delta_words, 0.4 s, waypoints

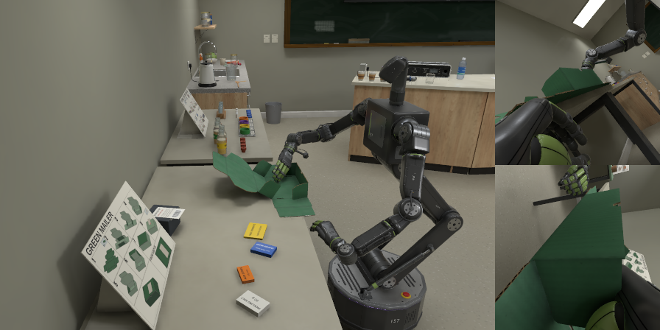R 138 796 1802, -64 76 -11, 10 -5 -99, 96, tips 12 -12 122, 21 104 124, 4 106 125, -13 107 121, -28 103 103. L 307 909 1445, -30 59 75, 22 81 -54, 10, tips 15 -35 124, 21 -59 125, 4 -60 125, -13 -60 122, -28 -62 109. Base. Camera 1610, 0 38 93, 100 1 0

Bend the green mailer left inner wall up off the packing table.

R right 1 down 16 away 3 tipaway 1 close 9t507504501i505487503m500499500r500500500l500501499 L left 14 up 7 away 9 tipaway 0 open 1t500500500i500500500m500500500r500500500l500500500 B500500500
